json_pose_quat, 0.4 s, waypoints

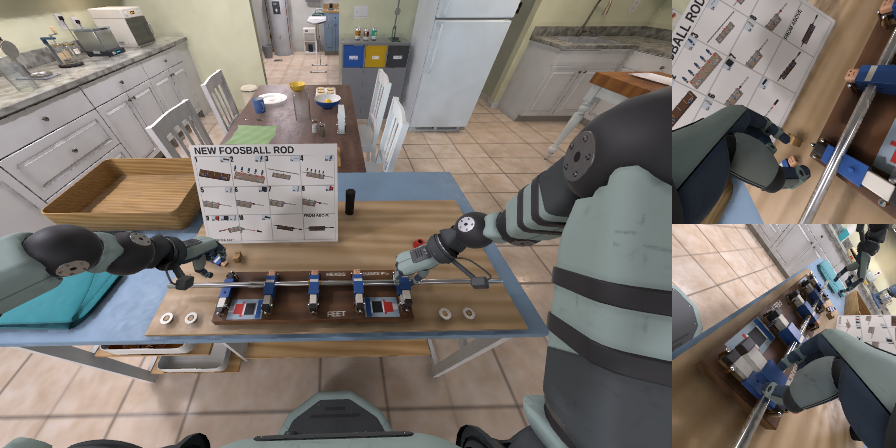R 395 -175 914, -1 0 -100, 0 100 0, 9, tips 14 24 104, 13 54 105, 6 37 53, -8 36 47. L 437 287 936, -1 0 -100, -94 35 1, 21, tips 12 -16 104, 12 -63 105, 5 -37 63, -9 -34 55. Base. Camera 133 -1 1412, 68 -2 -73, -2 -100 0
{"right": {"position": [0.395, -0.175, 0.914], "rotation": [0.003, 0.000, -1.000, -0.001], "gripper": 0.009, "thumb": [0.014, 0.024, 0.104], "index": [0.013, 0.054, 0.105], "middle": [0.006, 0.037, 0.053], "ring": [-0.008, 0.036, 0.047]}, "left": {"position": [0.437, 0.287, 0.936], "rotation": [0.005, 0.572, -0.821, -0.001], "gripper": 0.021, "thumb": [0.012, -0.016, 0.104], "index": [0.012, -0.063, 0.105], "middle": [0.005, -0.037, 0.063], "ring": [-0.009, -0.034, 0.055]}, "base": [0.000, 0.000, 0.000]}

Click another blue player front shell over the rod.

{"right": {"position": [0.396, -0.175, 0.902], "rotation": [-0.014, -0.005, -1.000, -0.009], "gripper": 0.000, "thumb": [0.017, 0.052, 0.092], "index": [0.019, 0.026, 0.092]}, "left": {"position": [0.438, 0.287, 0.936], "ring": [-0.009, -0.034, 0.054]}}
